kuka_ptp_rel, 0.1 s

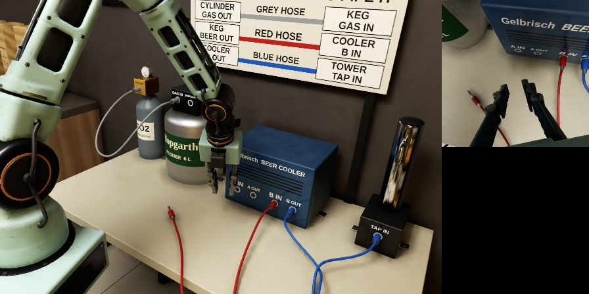R joints 20 26 -18 123 56 26 -91, 453 -227 876, 36 3 -93, 11 -99 1, 32. Torso joints 330. Base. Camera -338 -428 1358, 88 24 -41, 27 -96 3

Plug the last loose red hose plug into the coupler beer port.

PTP_REL {A1 -0.53, A2 -1.89, A3 2.03, A4 2.40, A5 -0.67, A6 -0.05, A7 -3.48}
GRIP(35.1)
